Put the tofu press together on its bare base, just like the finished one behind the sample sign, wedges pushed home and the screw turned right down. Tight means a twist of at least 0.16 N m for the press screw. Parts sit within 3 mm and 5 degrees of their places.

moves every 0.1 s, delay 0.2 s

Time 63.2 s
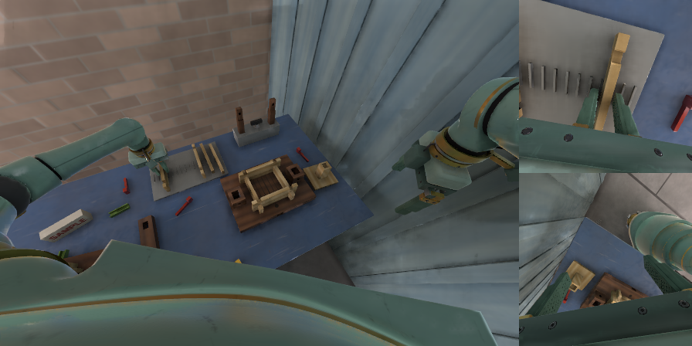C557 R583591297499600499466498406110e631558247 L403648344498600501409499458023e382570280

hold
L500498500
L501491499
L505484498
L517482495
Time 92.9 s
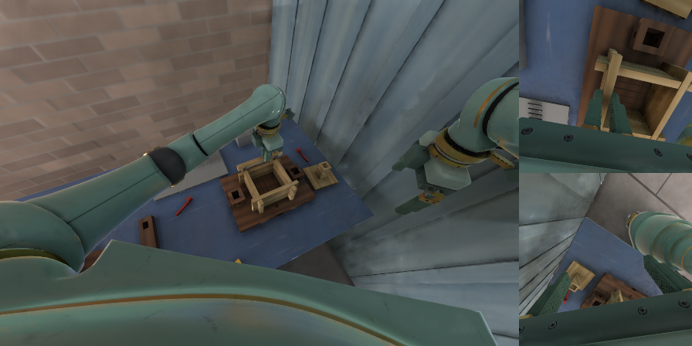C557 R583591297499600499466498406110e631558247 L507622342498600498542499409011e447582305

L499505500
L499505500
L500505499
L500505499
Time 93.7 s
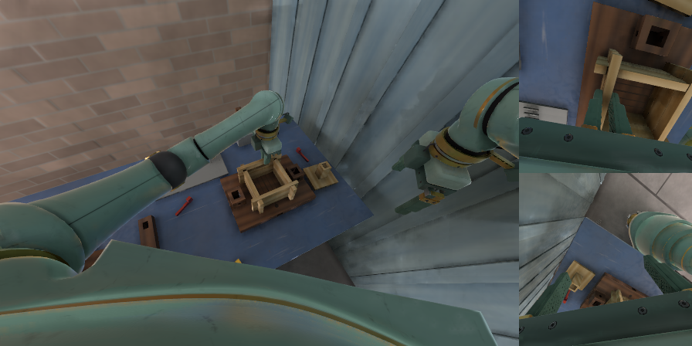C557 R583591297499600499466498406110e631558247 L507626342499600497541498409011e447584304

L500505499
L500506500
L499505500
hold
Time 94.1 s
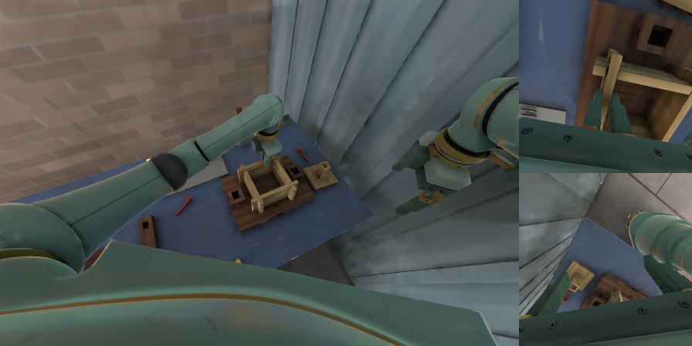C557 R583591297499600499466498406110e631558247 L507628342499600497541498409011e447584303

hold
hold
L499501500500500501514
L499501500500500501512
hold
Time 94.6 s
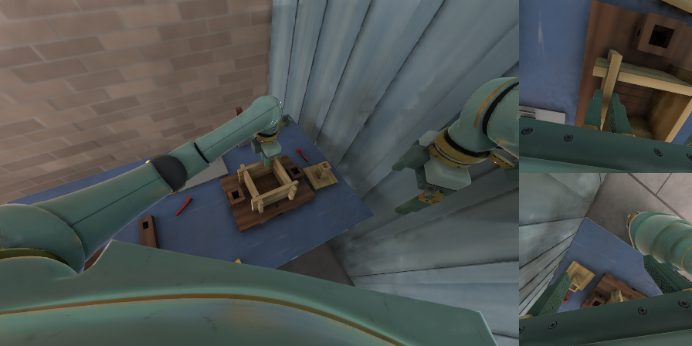C557 R583591297499600499466498406110e631558247 L507629342500600498541498409011e447585303

hold
R498502503500502500500 L500495499
R496507509500505500500 L499487499
R492513519500510500472 L494483502500496499500
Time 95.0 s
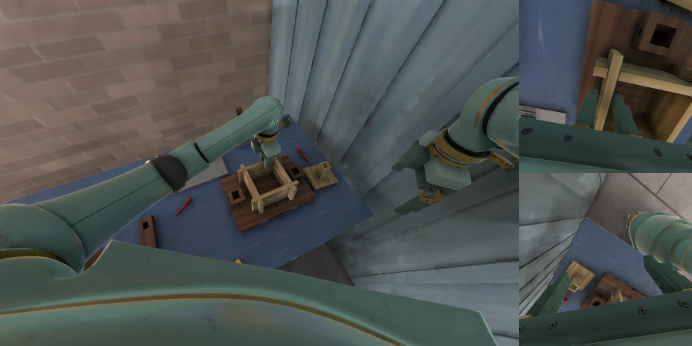C557 R583591297499600499466498406110e631558247 L507629342499600498541498409023e447585303

R488520529500516500500 L487482506500490499500e490494505
R484525537500520500460 L476485510499482500500e484494505
R483528540500522500472 L466489514499474501500
R482530542501523500500 L459492517500469501500
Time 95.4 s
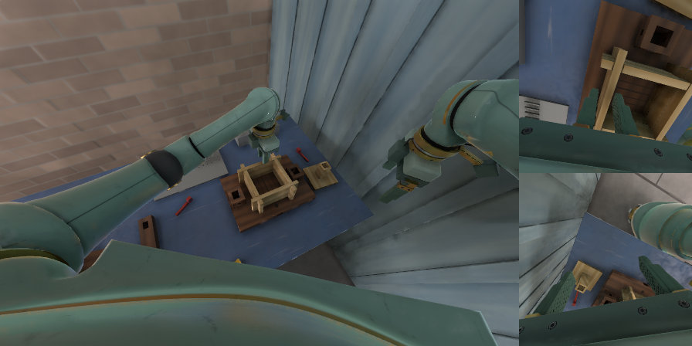C557 R579599308498600498449497414070e624564257 L503622344500600498551498414023e442582305

R482529543501522499500e467522527 L456493517500468500500
R482530544501523500500e463521527 L457493516500469500500
R482531544501523500500e461518525 L462494515500472501500
R484530540501522500500 L470495512500478501500
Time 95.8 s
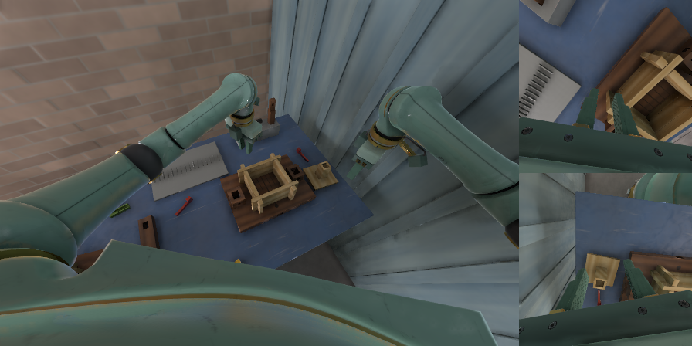C557 R573610324498600498426497433054e614571267 L487619350500600498581498442023e431580306

R486527534501519499500 L480497507500485500500
R490523524502513499500 L488498504500491500500
R494519512502507500500
R498513504
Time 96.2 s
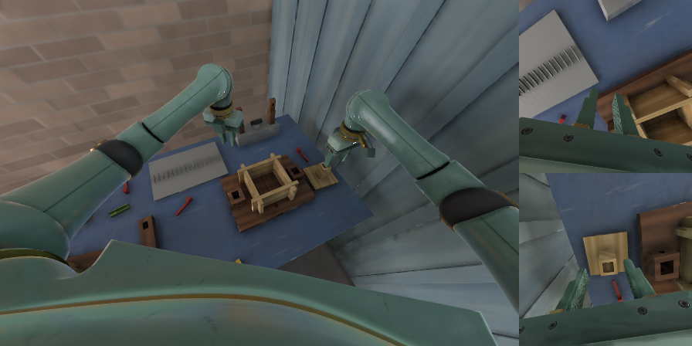C557 R566624341498600498408497461054e597576277 L474617356501600498596499472023e423577306

R500505501501501500500 L500499499
hold
hold
R500500499
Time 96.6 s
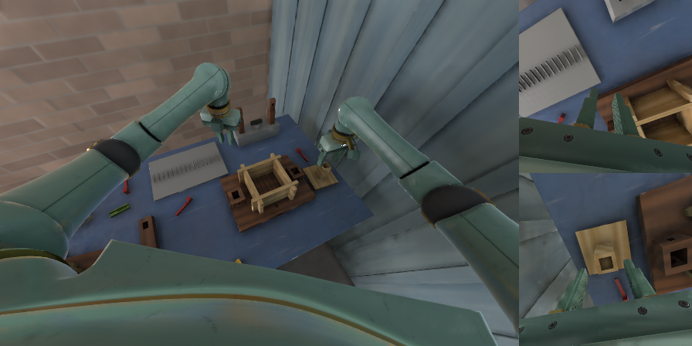C557 R564629345498600499406498467054e593578279 L472617357501600498597499475023e422576306

hold
hold
R500499499 L501499499
hold
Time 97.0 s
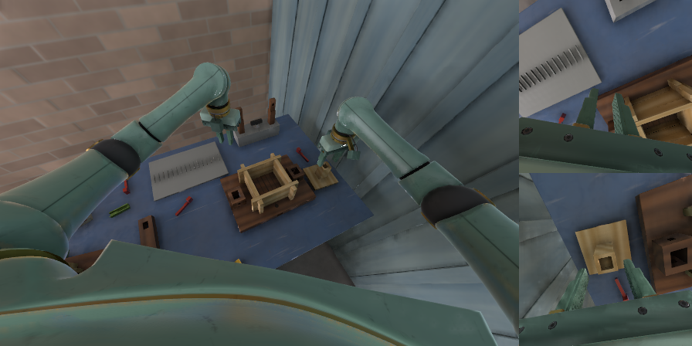C557 R564629345498600499406498467054e593579279 L473617356501600498597499475023e422576306

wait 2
R500508499
R500517499
R499519499
R499517498
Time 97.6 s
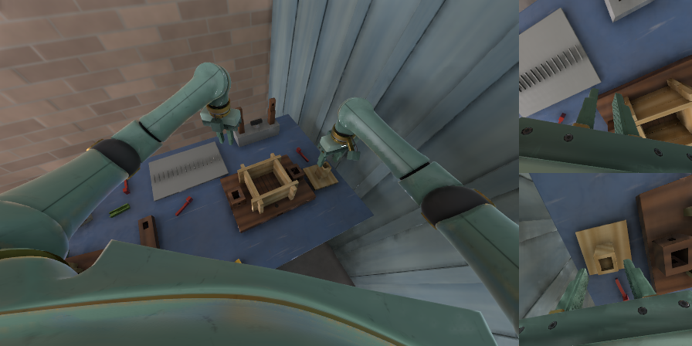C557 R564631344498600499406498467054e593579278 L473616356501600498597499475023e422576306

R499511498
R499504499501500500468
hold
R500500500500500500500
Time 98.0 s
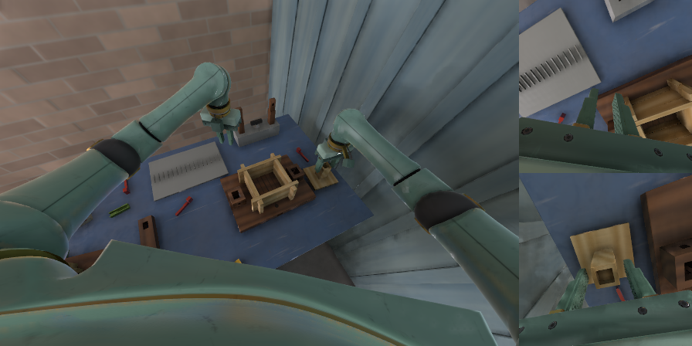C557 R564638344498600499406498467052e591582277 L473616356501600498597499475023e422576306

hold
R500498499
R500490499
R500479500
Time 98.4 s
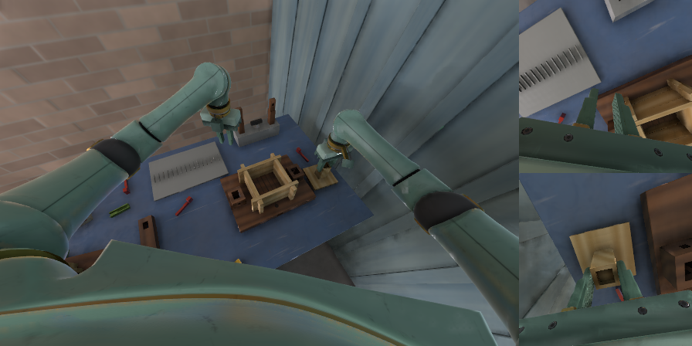C557 R564638344498600500406498467034e591582277 L473616356501600498597499475023e422576306

R497465499
R494455498
R488453496500499500500
R482457494
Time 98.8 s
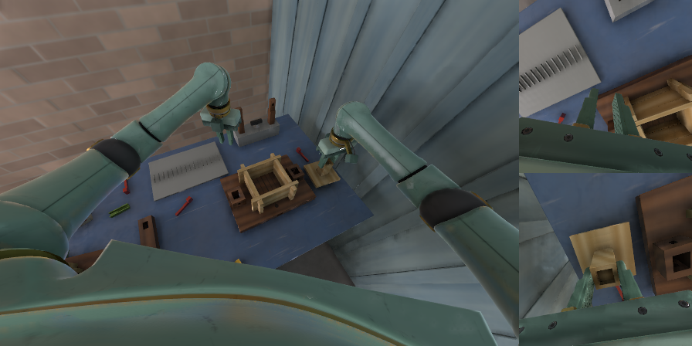C557 R563630344498600500406498467034e593579278 L473616356501600498597499475023e422576306

R476463492499499500500
R469469490499498500500
R461476487
R453482485500498500500e482491513
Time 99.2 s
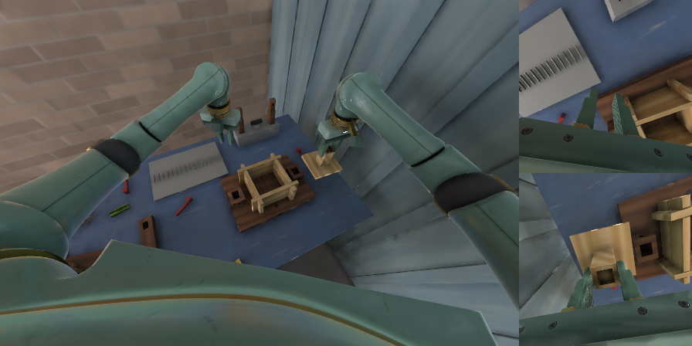C557 R556611341498600500406498466034e595571282 L473617356501600498597499475023e422576306

R447489483500497501500e475495514
R443494482499497501500e470496514
R444496483500497500500e467496513
R447498483500497500500e467497510
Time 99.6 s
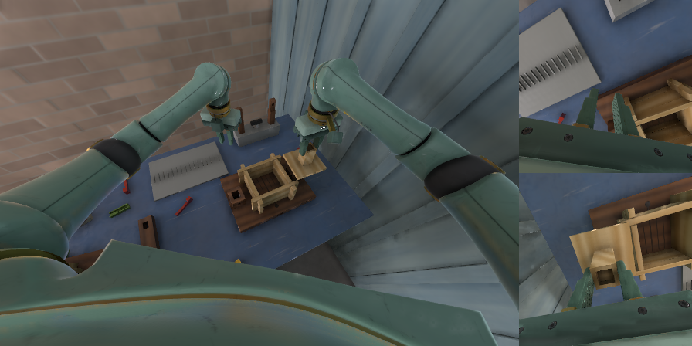C557 R536604335498600500407498462034e588566288 L473617356501600498597499475023e422576306

R457500485e471499507
R467502489500499501500
R481507494500499501500
R492511497
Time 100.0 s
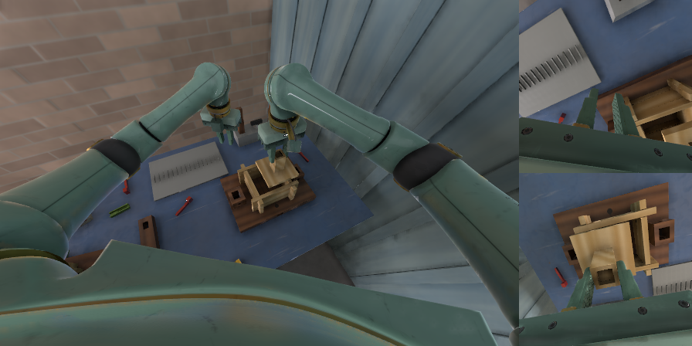C557 R513603328499600499409498459034e574565293 L473617356501600498597499475023e422576306

R498508498
hold
hold
R500499500
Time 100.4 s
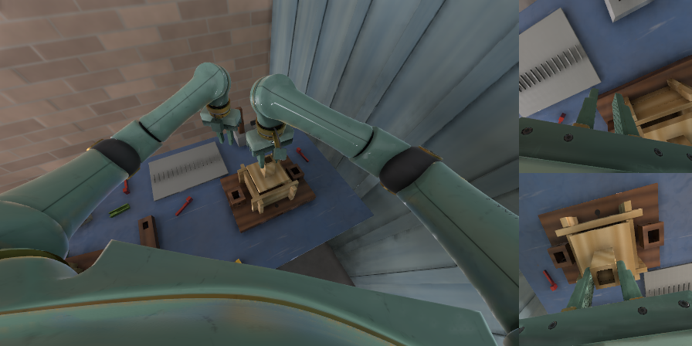C557 R508607327498600499409498458034e570567292 L473616356501600498597499475023e422576306

hold
R500502500
R501504499
R501504499
R500504499
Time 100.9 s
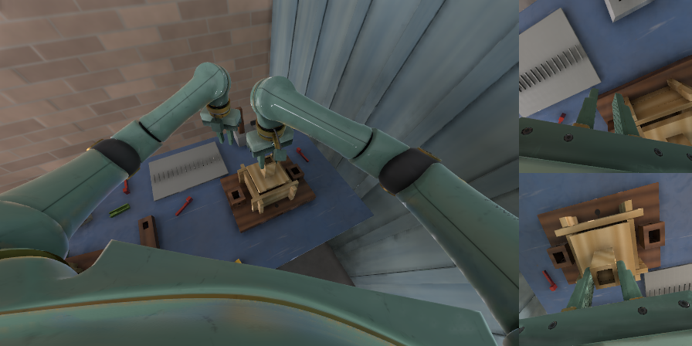C557 R508608327498600499409498458034e570568292 L473616356501600498597499475023e422576306

R500505499
R500507499
R500508500
R500508500
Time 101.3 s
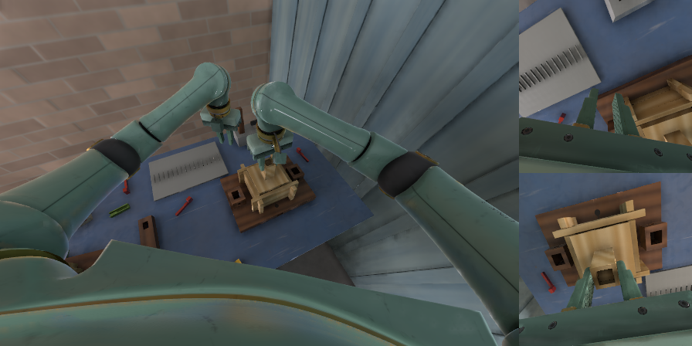C557 R508610326498600499409497458034e570569292 L473616356501600498597499475023e422576306

R500509499
R500510499e498510495
R500510499
R500509499
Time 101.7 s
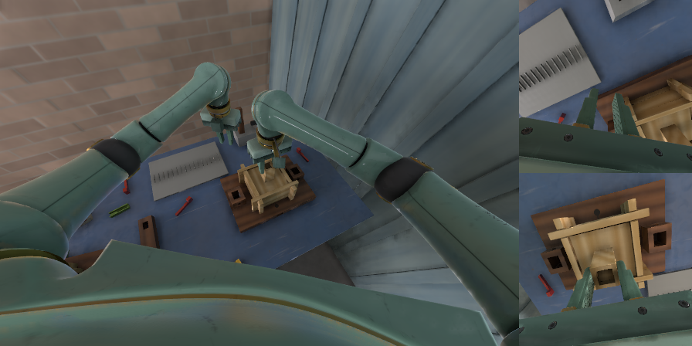C557 R508614326498600499409498458034e569572290 L473616356501600498597499475023e422576306

R500509499
R500510499
R500510499
R500509500
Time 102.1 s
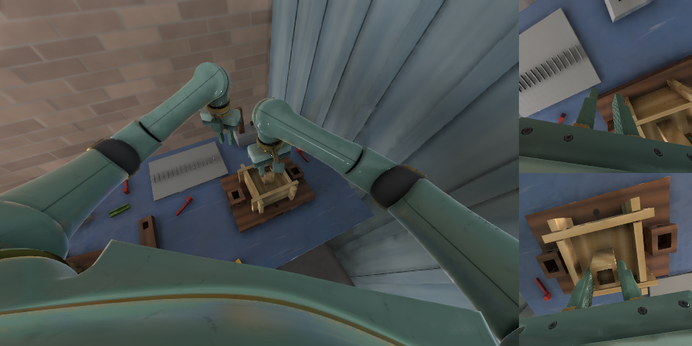C557 R508619326498600499409498458034e568576288 L473616356501600498597499475023e422576306

R500509500
R500509499
R500509499
R500509499
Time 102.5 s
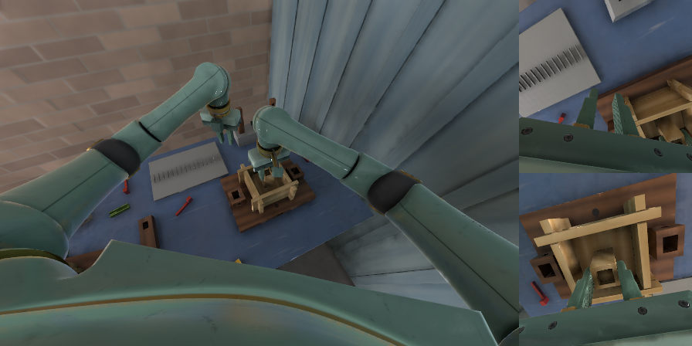C557 R508624326498600499409498458034e568578287 L473616356501600498597499475023e422576306

R500508500
R500506500
R500504500
R500502499
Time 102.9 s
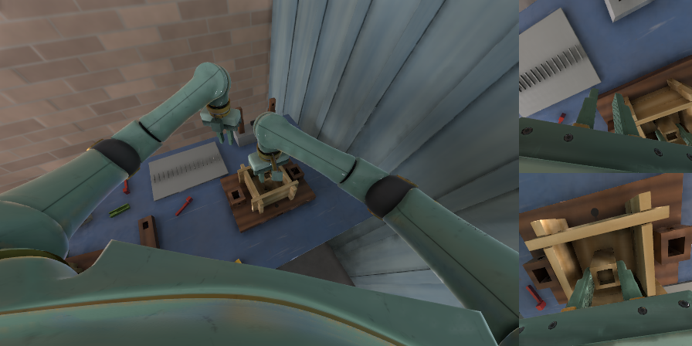C557 R508628326498600499409497458034e567580286 L473616356501600498597499475023e422576306

hold
hold
hold
R500500499500500500514
R500500499500500500511
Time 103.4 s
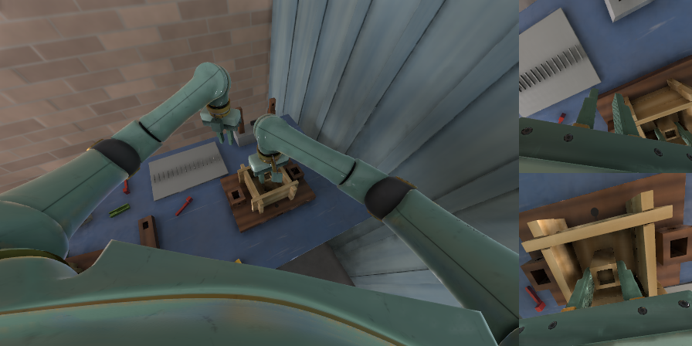C557 R508629326498600499409498458034e567581285 L473616356501600498597499475023e422576306

hold
hold
R500494500
R500483500
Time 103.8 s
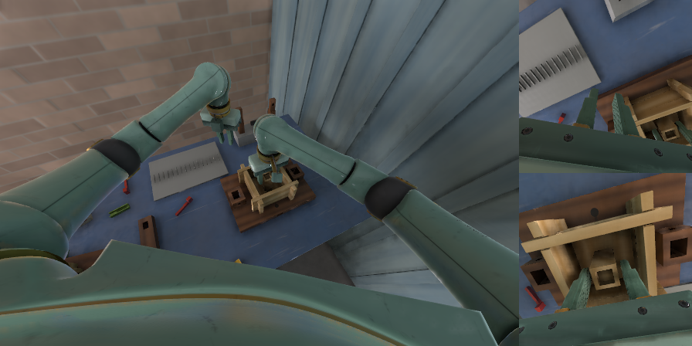C557 R508629326498600499409498458045e567581285 L473616356501600498597499475023e422576306

R500470500e503487508
R500459500
R500459500
R500469499
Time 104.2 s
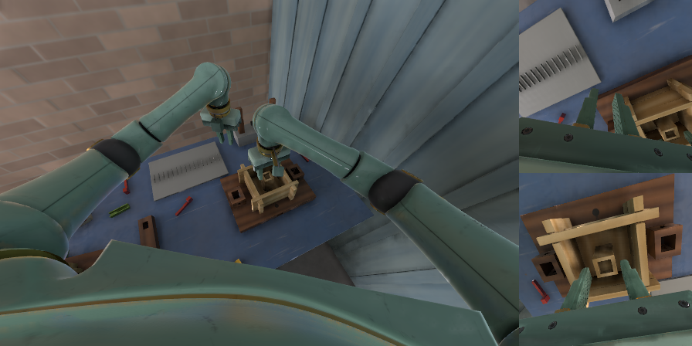C557 R508619326498600500409498458045e568578287 L473616356501600498597499475023e422576306

R500481499
R500492500
hold
hold
